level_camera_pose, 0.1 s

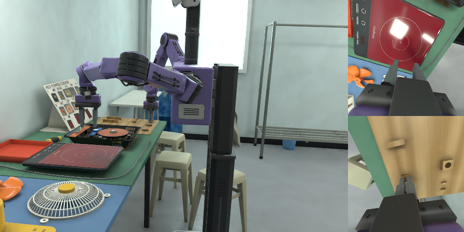R -135 488 2039, 0 100 0, -99 0 11, 8. L -339 331 1268, 0 100 -1, 100 0 6, 41. Base. Camera 510, 1 22 98, 100 -4 0
R466622760500600500401500511008 L415583567500600499600500506041 B500500500

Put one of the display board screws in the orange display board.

R466618760500600500401500512000
